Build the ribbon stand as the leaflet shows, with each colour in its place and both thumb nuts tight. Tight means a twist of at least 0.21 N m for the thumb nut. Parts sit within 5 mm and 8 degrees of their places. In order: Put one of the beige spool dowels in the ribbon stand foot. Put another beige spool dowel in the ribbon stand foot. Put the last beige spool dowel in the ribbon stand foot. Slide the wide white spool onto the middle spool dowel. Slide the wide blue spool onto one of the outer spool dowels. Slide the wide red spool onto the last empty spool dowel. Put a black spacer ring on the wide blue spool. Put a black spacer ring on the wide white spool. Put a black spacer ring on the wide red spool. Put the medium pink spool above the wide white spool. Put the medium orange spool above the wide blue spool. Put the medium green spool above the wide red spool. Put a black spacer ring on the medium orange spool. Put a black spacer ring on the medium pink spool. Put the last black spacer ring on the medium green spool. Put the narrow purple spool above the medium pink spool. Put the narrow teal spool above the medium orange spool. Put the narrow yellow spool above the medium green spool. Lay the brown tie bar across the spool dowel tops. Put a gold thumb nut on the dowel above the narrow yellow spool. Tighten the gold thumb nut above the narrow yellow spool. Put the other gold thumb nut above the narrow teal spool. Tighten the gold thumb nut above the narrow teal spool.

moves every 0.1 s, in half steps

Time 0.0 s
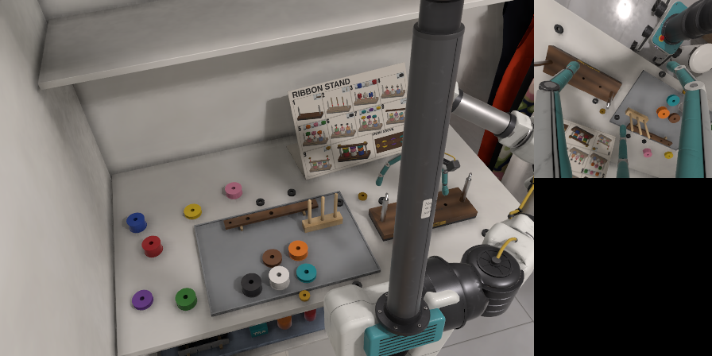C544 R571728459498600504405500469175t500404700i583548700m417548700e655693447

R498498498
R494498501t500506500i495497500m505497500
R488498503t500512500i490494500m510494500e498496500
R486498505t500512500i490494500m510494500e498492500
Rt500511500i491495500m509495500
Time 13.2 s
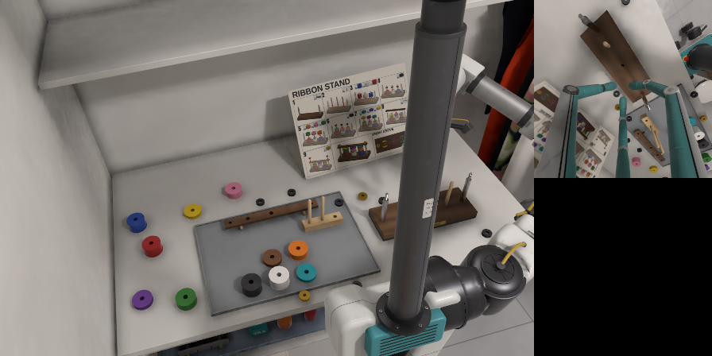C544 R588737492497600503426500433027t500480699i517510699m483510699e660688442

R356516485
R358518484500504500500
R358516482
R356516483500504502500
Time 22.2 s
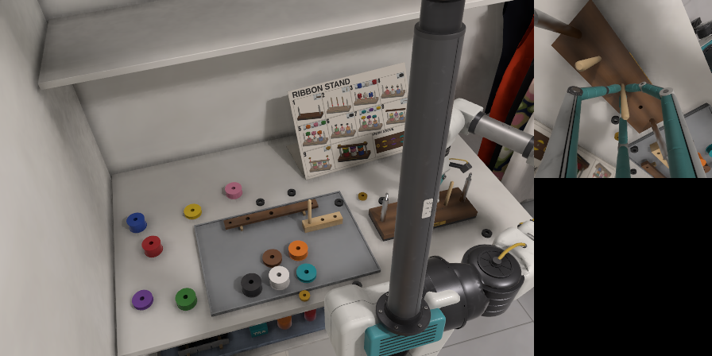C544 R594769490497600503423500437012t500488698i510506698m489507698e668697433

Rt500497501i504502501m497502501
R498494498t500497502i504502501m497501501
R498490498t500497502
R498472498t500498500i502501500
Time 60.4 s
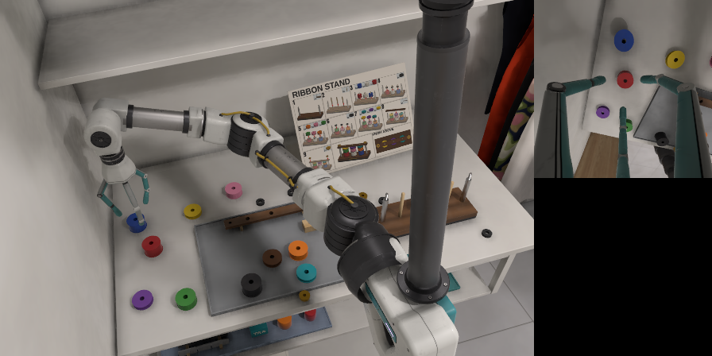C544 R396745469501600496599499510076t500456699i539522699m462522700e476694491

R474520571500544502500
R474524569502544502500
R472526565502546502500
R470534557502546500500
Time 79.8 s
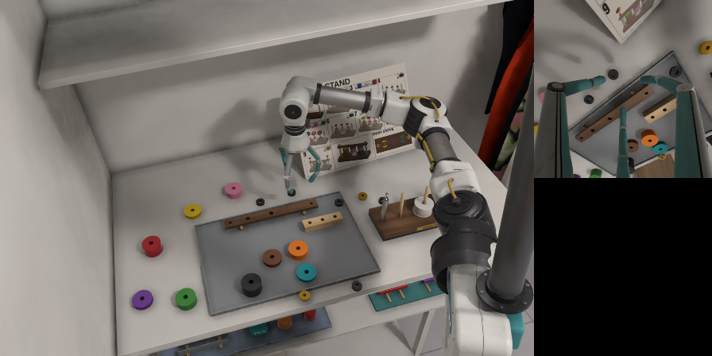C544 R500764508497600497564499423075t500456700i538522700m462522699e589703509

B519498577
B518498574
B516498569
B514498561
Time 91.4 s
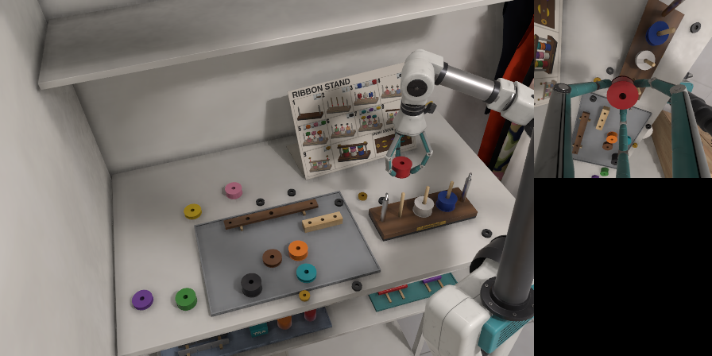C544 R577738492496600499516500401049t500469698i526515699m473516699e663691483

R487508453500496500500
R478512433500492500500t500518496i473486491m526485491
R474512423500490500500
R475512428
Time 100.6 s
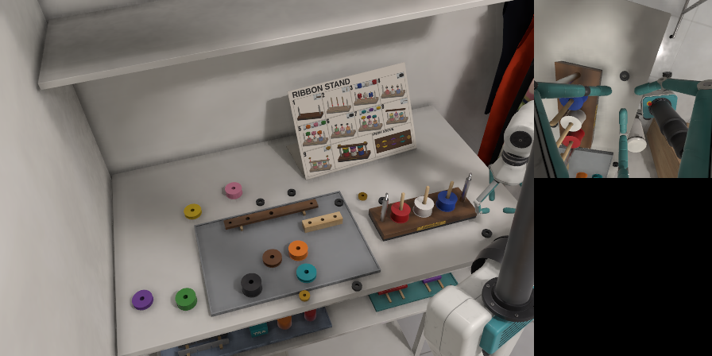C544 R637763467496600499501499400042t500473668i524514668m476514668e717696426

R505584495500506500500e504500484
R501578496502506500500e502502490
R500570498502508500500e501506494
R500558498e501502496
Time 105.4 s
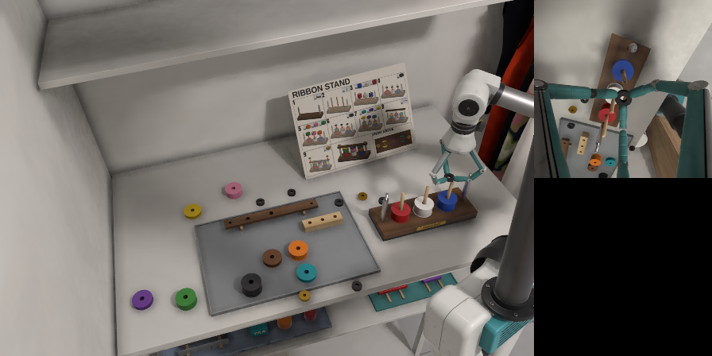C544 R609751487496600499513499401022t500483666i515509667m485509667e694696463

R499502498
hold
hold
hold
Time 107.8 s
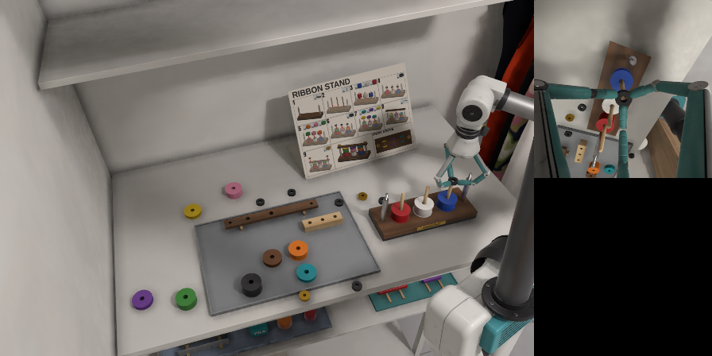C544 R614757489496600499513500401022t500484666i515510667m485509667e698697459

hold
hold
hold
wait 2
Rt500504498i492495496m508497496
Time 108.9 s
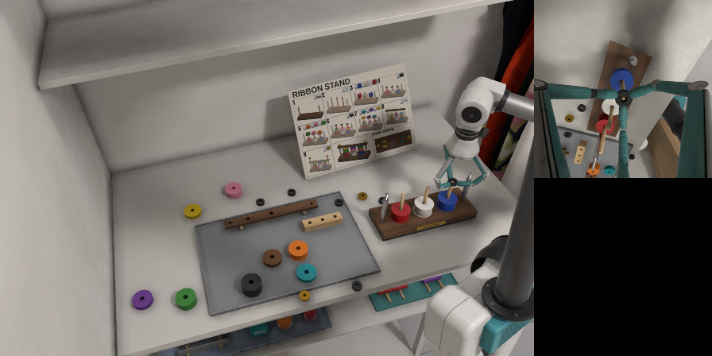C544 R614758489496600499513500401022t500483666i515509667m485509667e698697459

R500560502
R500570500
R500568498
R499556496t500503498i494497497m506498497
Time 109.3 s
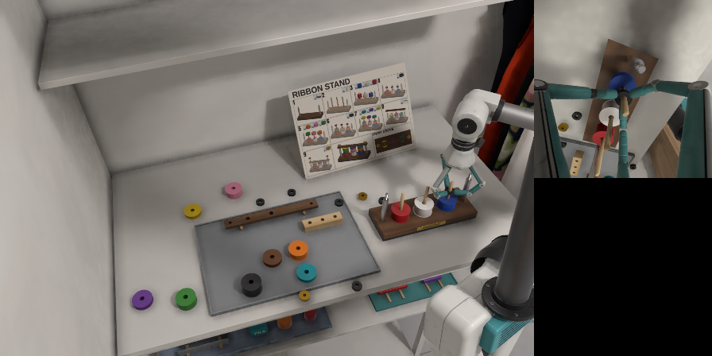C544 R614767489496600499513499401022t500483666i515509667m485509667e698698458

R499536498t500501499i498499499m502499499
R499520498t500499500i501500500m499500500
R499508498t500499500i501501500m499501500
Rt500498500i501501500m498501500
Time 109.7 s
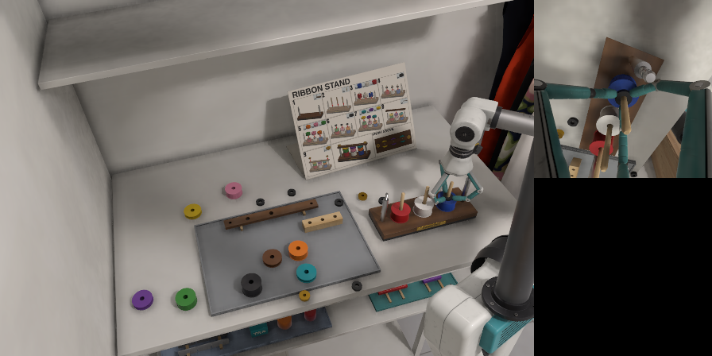C544 R614774489496600499513500401024t500482666i517510667m484509667e698699458

Rt500498500i501501500m498502500
Rt500494500i505503500m495503500
Rt500494501i505503500m495503500
Rm496502500
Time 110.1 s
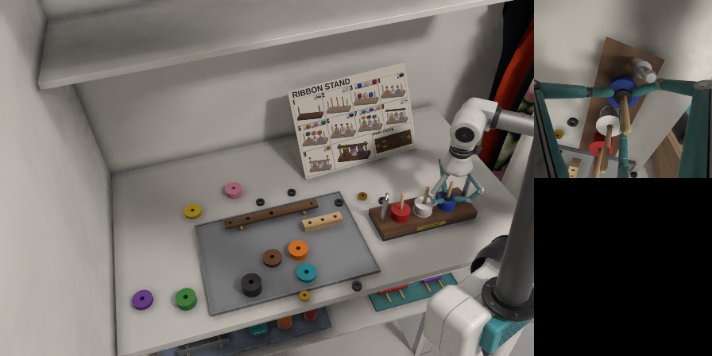C544 R614774489496600499513500401034t500477666i520512667m480512667e698699458

Rt500498501
R499494498t500498501
R499490498t500498501
R499466498t500498501
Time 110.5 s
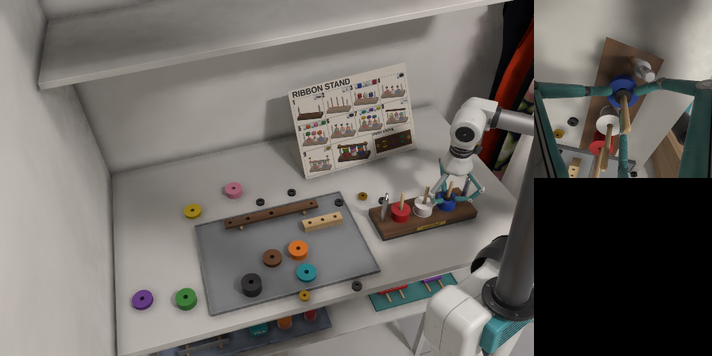C544 R614773489496600499513500401040t500473668i522513667m478513667e698699458

R499434496500498500500t500499500
R499400496500496500500t500501500
R497374497500494500500t500501500
R474384506500492500500
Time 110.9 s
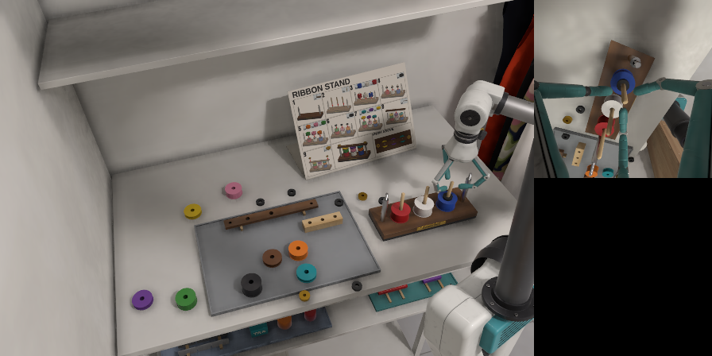C544 R614758489496600499515500401040t500474668i522513667m478513667e698697458

R440410516500490500500e447486557
R407462526498490500500
R388508534500490498500t500499500i501501500m499500500
R382542536500490498500
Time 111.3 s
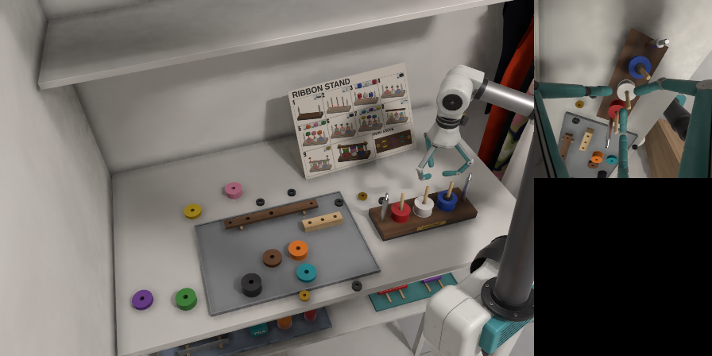C544 R602751493496600498520499402040t500474668i523513667m477513667e687696469

R379558538500492500500
R379566540502492500500
R380570536502492500500
R396582530502490500500
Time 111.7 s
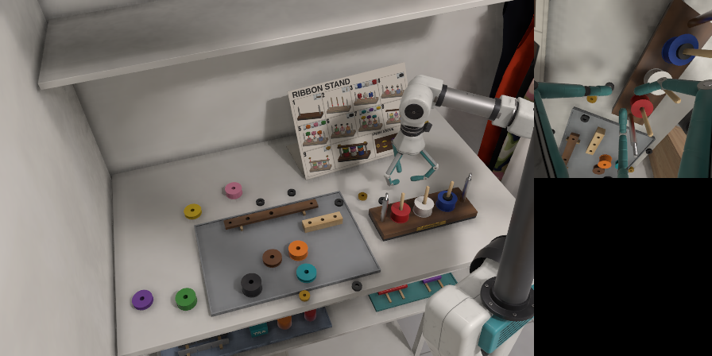C544 R580763500497600498526499403042t500473668i523514667m477513667e669699481

R418598523501490502500
R449602514501492502500
R474594506
R489568501
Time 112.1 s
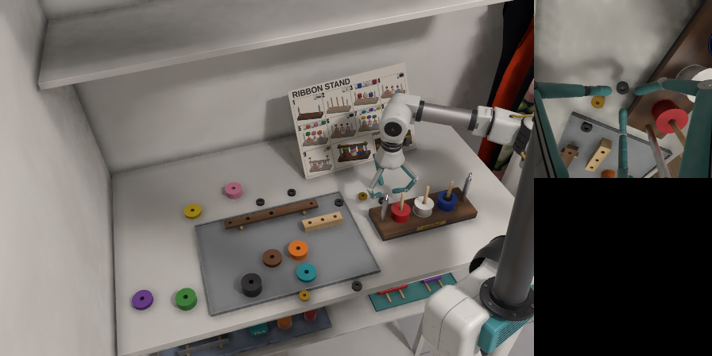C544 R572780503497600498530499405042t500473668i523514667m477513667e660705485

R497542497502498500500
R499520498e502502499
R499510496
hold
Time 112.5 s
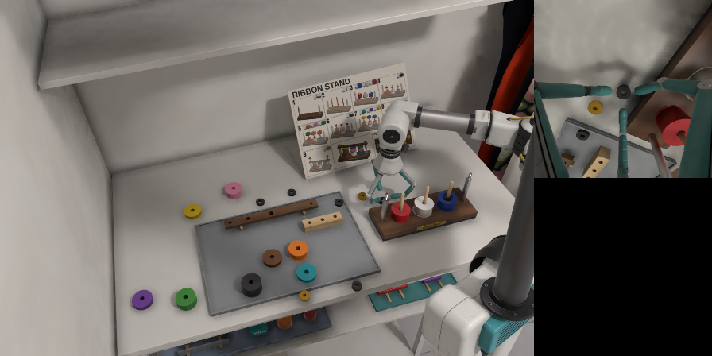C544 R571784503497600498531499405042t500473668i523514667m477513667e659706485

hold
hold
R500498498
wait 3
R499518496
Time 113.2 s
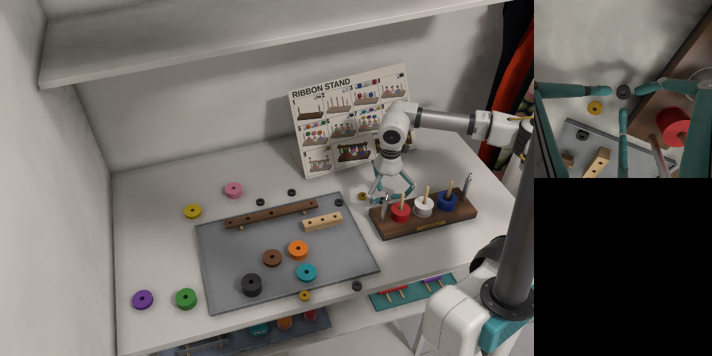C544 R571784503496600498531499405042t500473668i523514667m477513667e659706485

R499534496
R501538496
R501524496
hold
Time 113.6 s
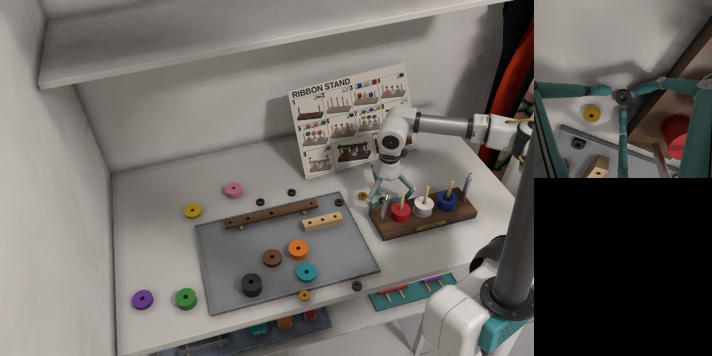C544 R571789503497600498531499405041t500473668i524513667m477513667e659708484

hold
Ri500502501
Rm500502501
hold
Ri500503501
Rt500505500i495499500m505499500
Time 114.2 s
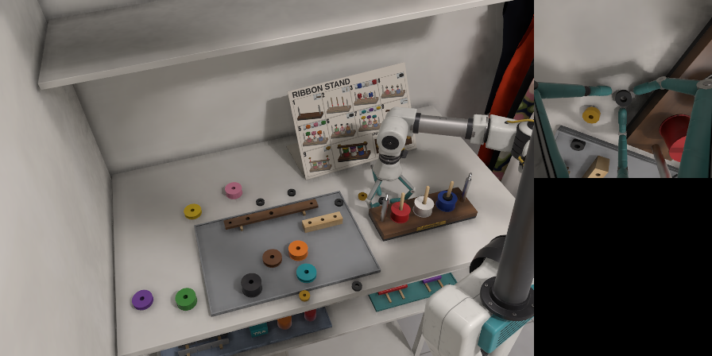C544 R571790503497600498531499405041t500473668i524512668m476513668e659708485

Rm505498500
R500500494t500505500i495498500m505498500
Rt500505500i495498500m505498500
Rt500505500i495498500m505498500
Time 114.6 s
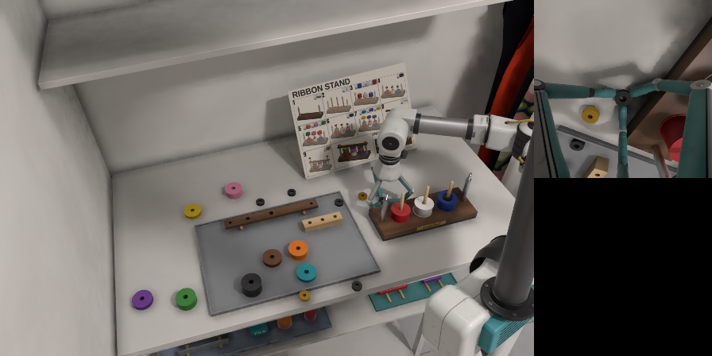C544 R571790502497600498531499405028t500480667i518509667m482510668e659708484

Rt500505500i495498500m505498500
Rt500500499i499500499m501500499
Rt500502498i496498497m504498497
Rt500505497i493497496m507496496
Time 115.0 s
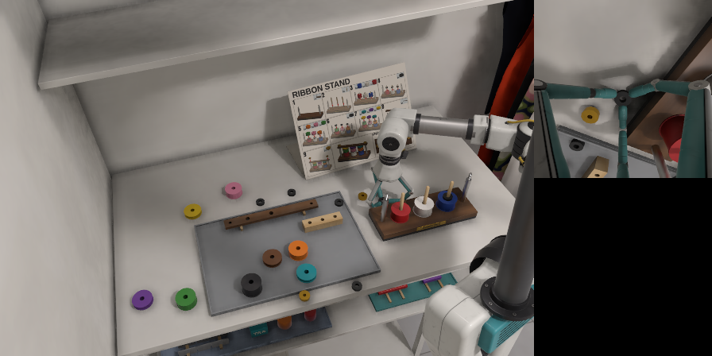C544 R571790502497600498531499405023t500482667i516508667m484509667e659708484

Rt500506497m508496496
Ri493497497
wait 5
R499494498
R499488498
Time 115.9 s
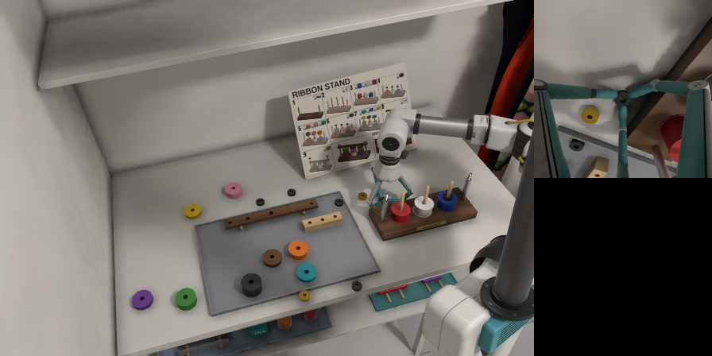C544 R571790502497600498531499405022t500483666i515508666m484508667e659708484

R500468498
R500440498
R503410497
R504384493
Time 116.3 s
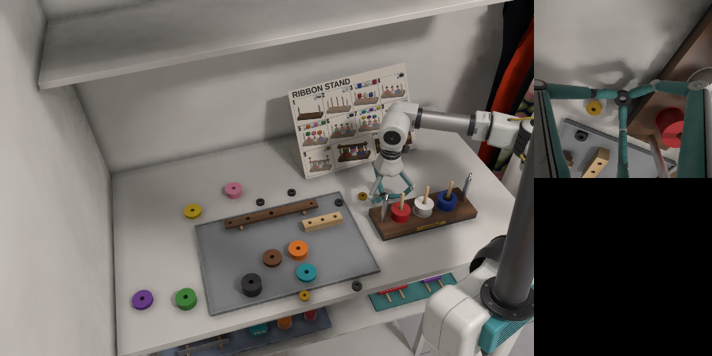C544 R572782502496600498531500405022t500483666i515508667m484509667e660706484

R510370486
R518368478500498500500
R533378461
R549394444e551462478
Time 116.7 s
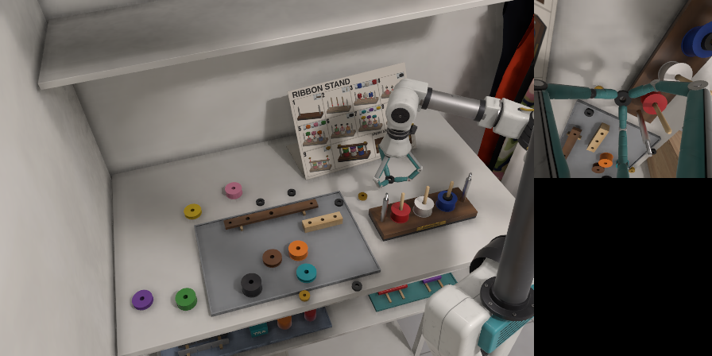C544 R574764500496600499531500405022t500483666i515508667m484509667e663699484

R567418428
R579442417
R579468417
R567486428
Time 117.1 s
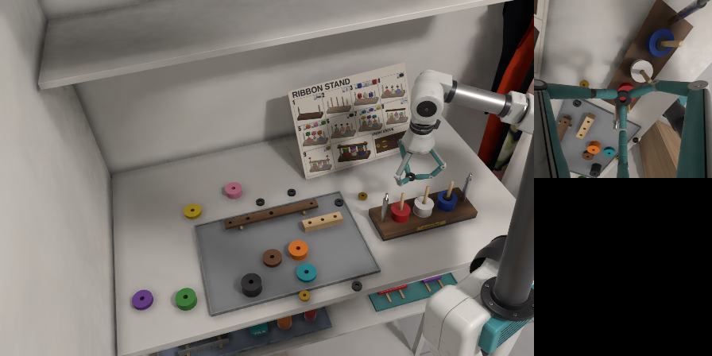C544 R585751489496600499531501405022t500483666i515508667m484509667e674695478

R549496446
R529504466
R513506481
R504506491
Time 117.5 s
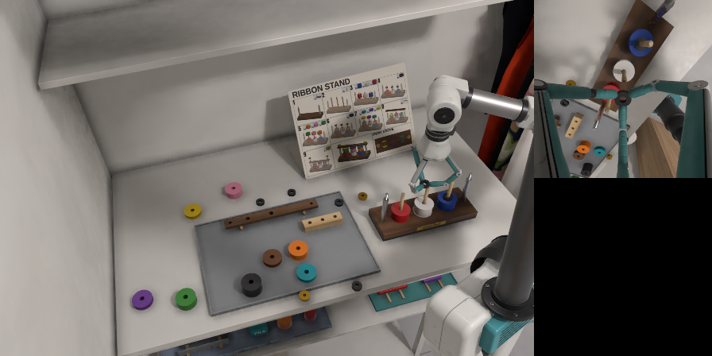C544 R593751481496600499531500405022t500483666i515508667m484509667e681696474

hold
R499502496
hold
hold
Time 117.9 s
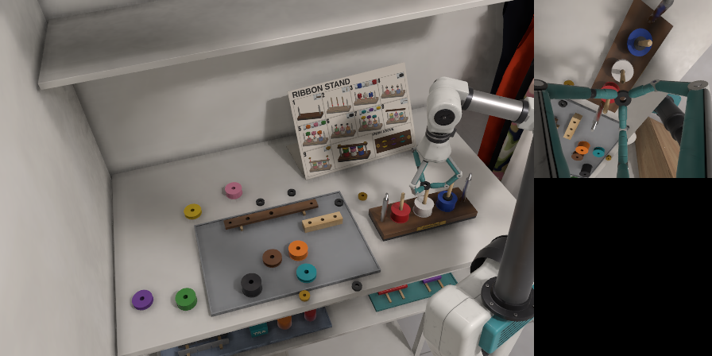C544 R593752480496600498531500405022t500483666i515508667m484509667e681696474

hold
R507496506
R516498512
R520500517
R518504517502498500500
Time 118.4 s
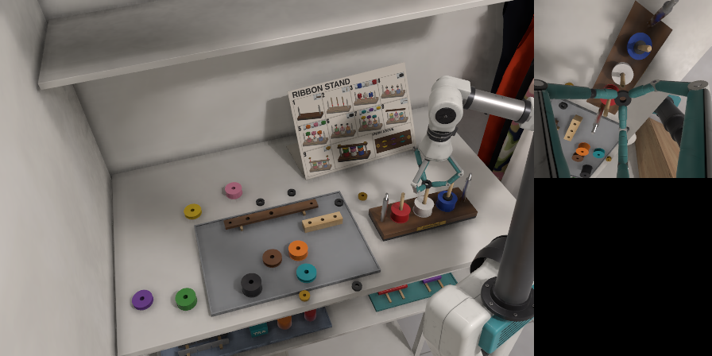C544 R595752482496600498531500405022t500483666i515508667m484509667e683696472

R514508512t500504499m508495496
R508514508
R505518503
R502520500
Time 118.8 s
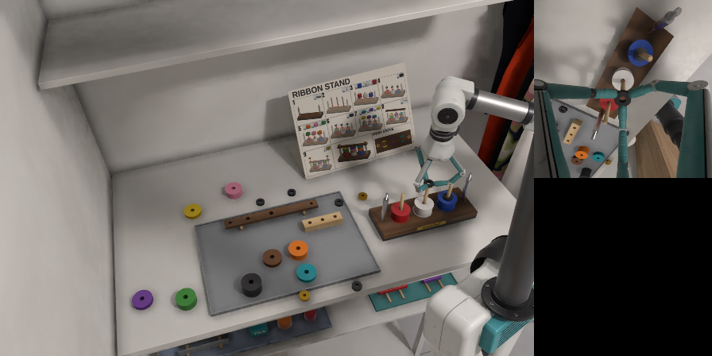C544 R597754484496600499532500405022t500483667i515508667m484508667e684697471

R500518498
R499516496
hold
hold
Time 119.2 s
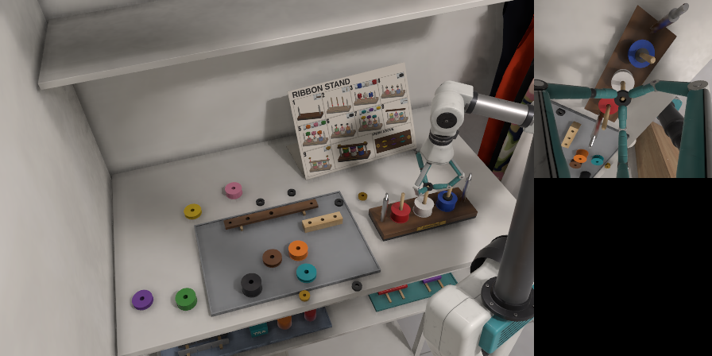C544 R597758484496600499532500405022t500483667i515508667m484508667e685697471

hold
hold
R499516498
R498536500
R498558500
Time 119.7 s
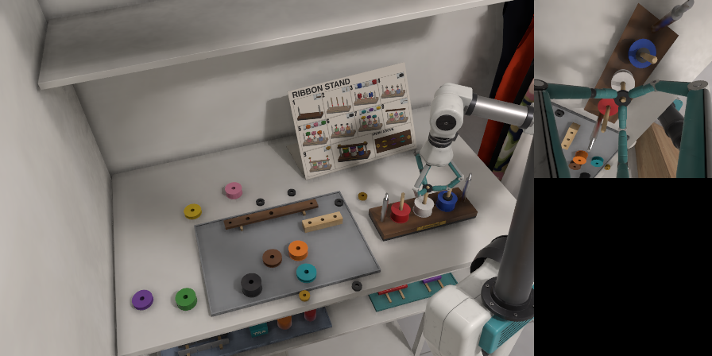C544 R597760485496600499532500405022t500483667i515508667m484508667e685698471

R498570500
R500568498
R500558498t500504498i495498498m506497497
R500538498t500501499i498499499m502499499
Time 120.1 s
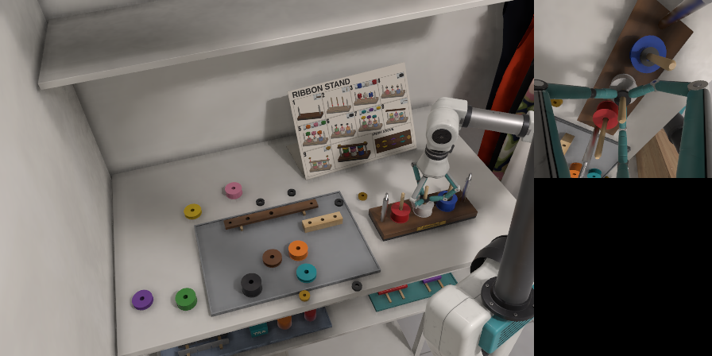C544 R597771485496600499532500405022t500483667i515508667m484508667e686701470

R500520498t500499500i501500500m499500500
Rt500498500i501501500m499500500
Rt500498500i501501500m499501500
Rt500497500i502501500m498501500
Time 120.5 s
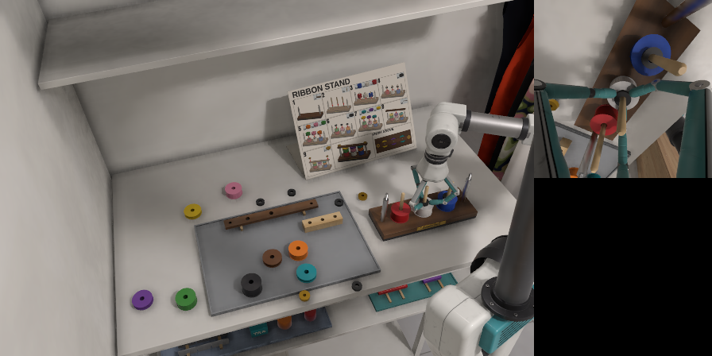C544 R597774485496600499532500405026t500481666i517509667m483509667e686701470

Rt500494500i505503500m495503500
R499498498t500492501i505504500m494504500
Rt500493501
Rt500495502
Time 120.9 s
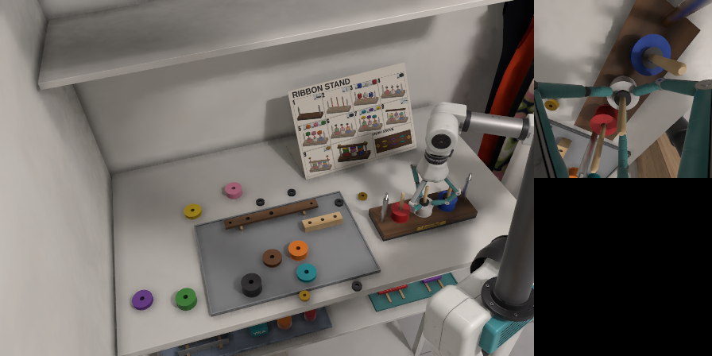C544 R597774485496600499532500405039t500474666i522513667m477513667e686701470

R499496498t500496502
R499492498t500498501m501500500
R499474498t500503499i497498499m504498499
R499442498t500507497i494496498m507496498
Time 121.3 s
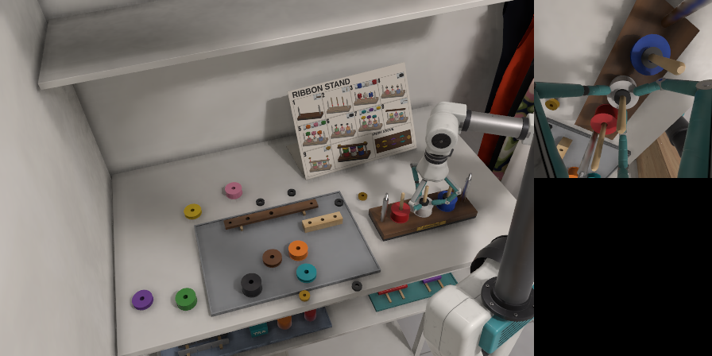C544 R597774485496600499532500405041t500471668i522513667m477513667e686701470

R499404496500498500500t500508497i493496497m507496497e502474500
R499376496500496500500t500499501i504502501m497502501
R482370500500492500500
R451382508498492500500t500496502
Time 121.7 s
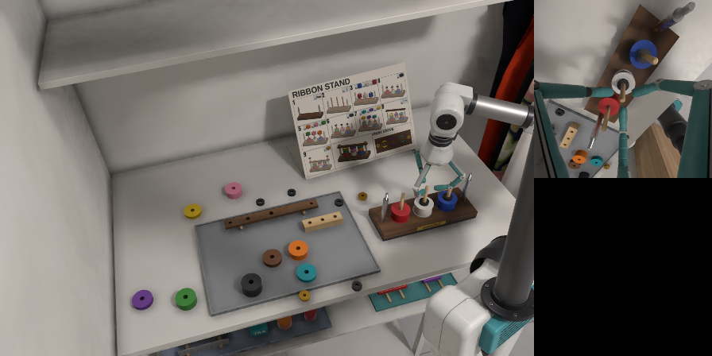C544 R597756485495600499534501406036t500475667i521512666m479512666e685697471

R413414517499492498500i502501501m498501501
R382452528499492498500
R369494531500492498500t500499500m498501500
R369528531502492500500
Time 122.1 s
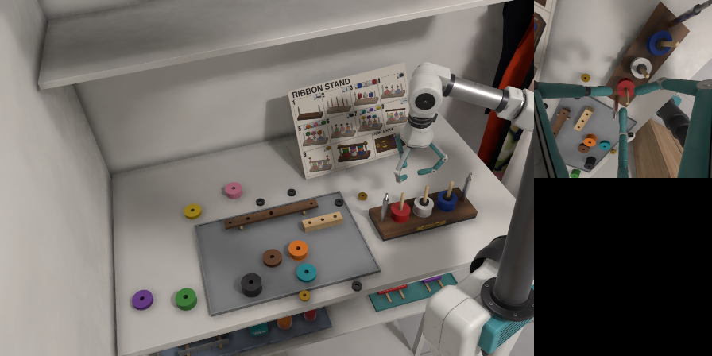C544 R581746489497600498538499408040t500474667i523513667m477513667e667694482

R377558529502492500500
R388580528502492500500e410524531
R397594526501492502500
R401598525501492502500
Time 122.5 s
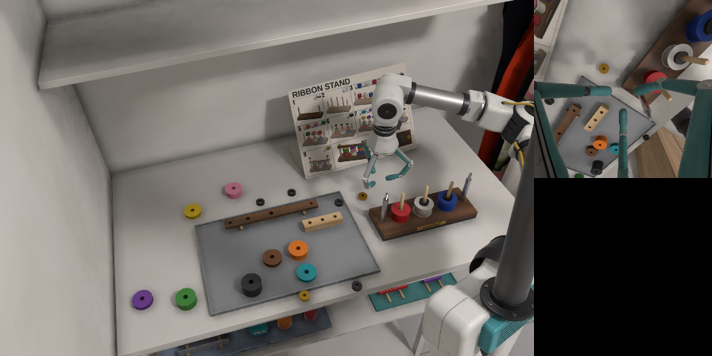C544 R561757494497600498543499410042t500473667i523513667m476514667e649697488

R403602523501492502500
R403600523502492500500
R410592521502494500500
R424576516
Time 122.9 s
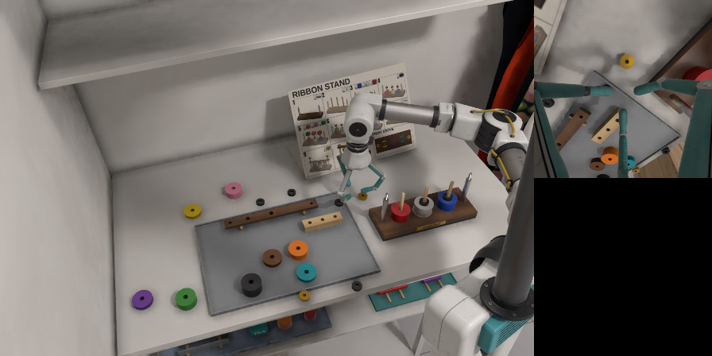C544 R546774498497600497547499412042t500473667i523513667m476514667e634704490

R444556511501498502500
R466534506501498502500
R481518503
R490506500
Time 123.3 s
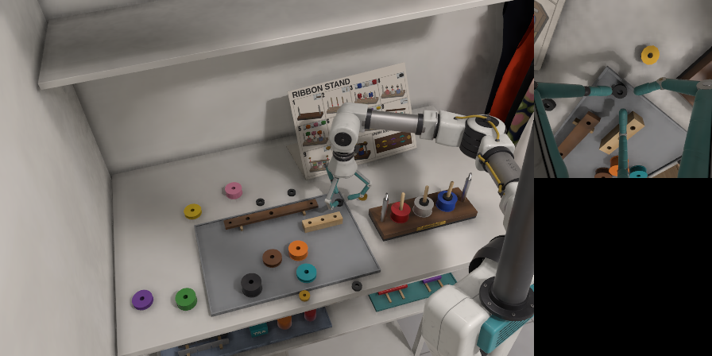C544 R538782500497600497548499412042t500473667i523513667m476514667e627707491

R494502499
hold
hold
R499498498
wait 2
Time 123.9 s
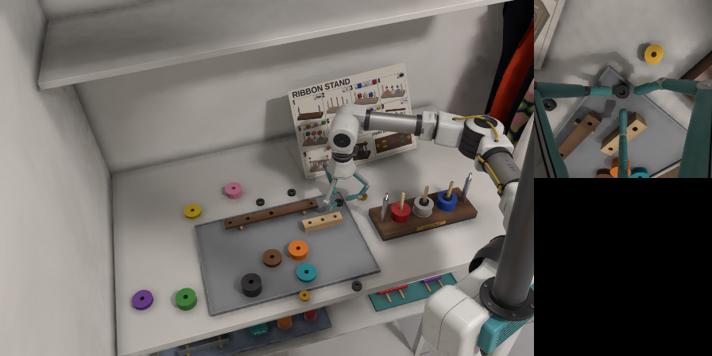C544 R537783500496600498548500412042t500473667i523513667m476514667e627708491

R500502502500486500500
R501508504500472500500
R501518504500464500500
R501526502502468500500
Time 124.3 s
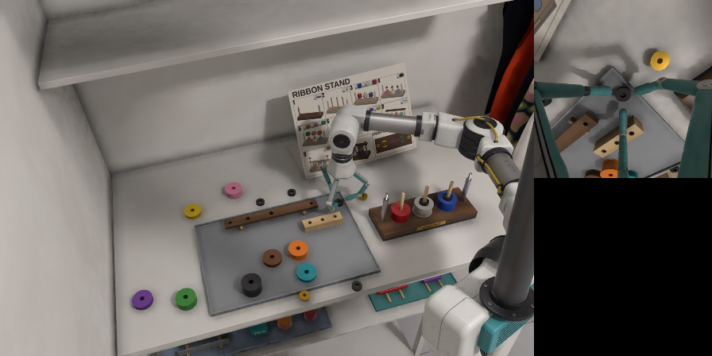C544 R538784501497600497558500418042t500473667i523513667m476514667e627708490

R500524500502480500500
R500516500
R500512498m500501501
R501508496500498498500m500503502
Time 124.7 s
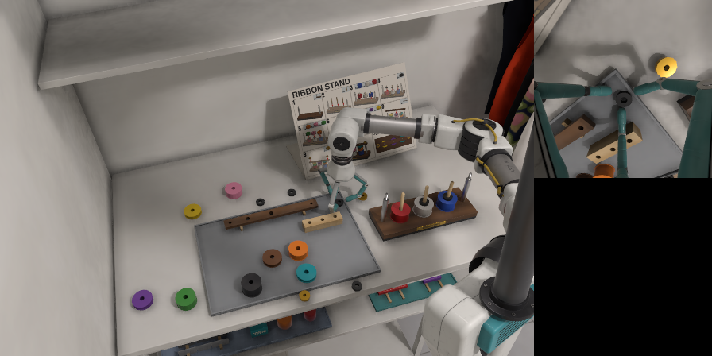C544 R538787502496600497564500424040t500473667i523513667m477511666e627710490

hold
Rm500504502
hold
Rm500505501
Rt500505500i496498500m505500500
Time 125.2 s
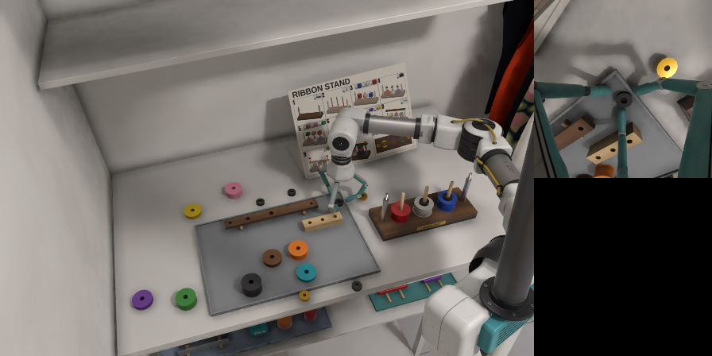C544 R538787502497600496565499424040t500473667i523513667m477512668e626710490

R502500492m505499500
R502500490t500505500i496498500m505498500
Rt500505500i501500500m504498500
Rt500505500i501501500m505498500
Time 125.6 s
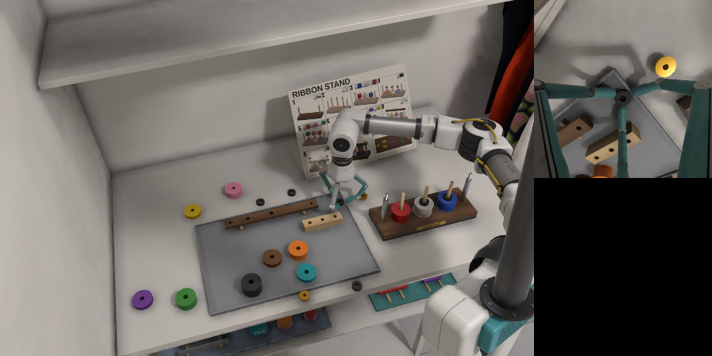C544 R539788501497600497565499424028t500481667i521511667m484508667e627710490

Rt500505500m505499500
Rt500501499i497499499m501500499
Rt500503498i494497498m503499498
Rt500505496i491495496m506497496
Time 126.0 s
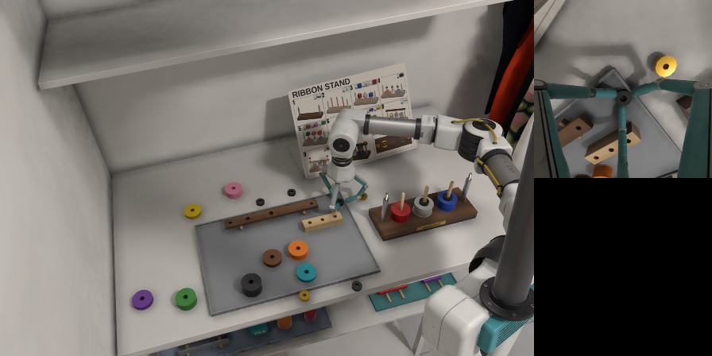C544 R539788501497600497565499424027t500482667i521512667m485508667e627710490

Rm507497496
hold
Rm507497497
R500498498
hold
R500494498
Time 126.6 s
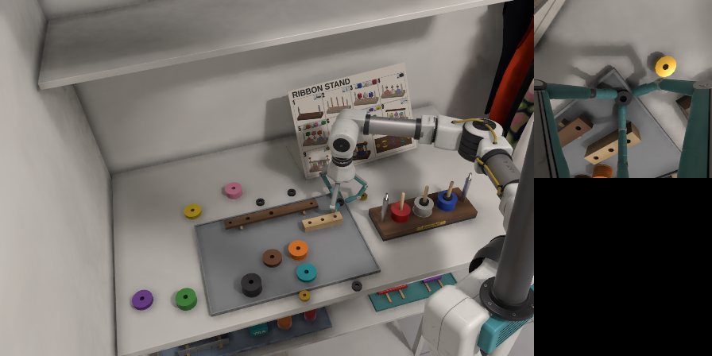C544 R539788501497600497565499424026t500483666i520511667m485508666e627710490

R500488498
R501468496502498500500
R503438497502496500500t500502500i495497498m505498499
R510408492502490500500i498499499
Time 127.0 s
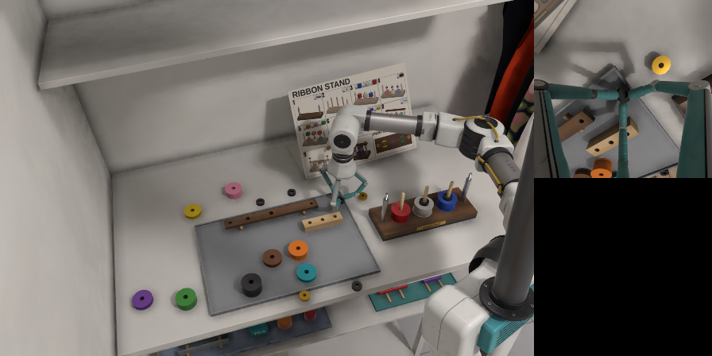C544 R539784501497600497566500424017t500485665i514508664m489506665e627708490

R522386485500482500500t500502500i500500501m502499500
R538380472500474500500t500504499i498499500m502499499e539446501
R499502498500500500500t500500502i500501503m500500502e500504500
Rt500502503i498499503m502499503
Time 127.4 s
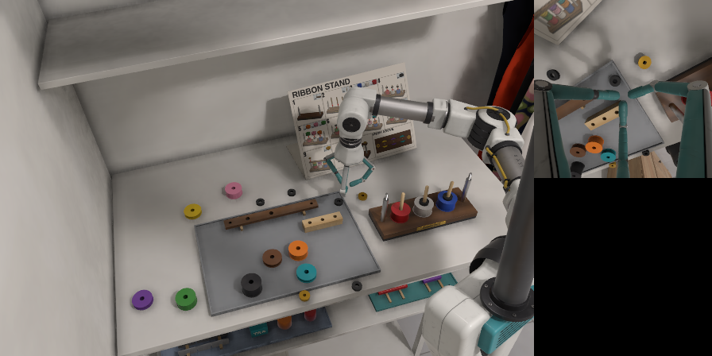C544 R543771499496600498571501430014t500487667i514508667m491506666e632701491

Rt500503502i497499502
Rt500505500i496498500m504498500
Rt500505500i496497500m504497500
Rt500505500i496497500m504497500
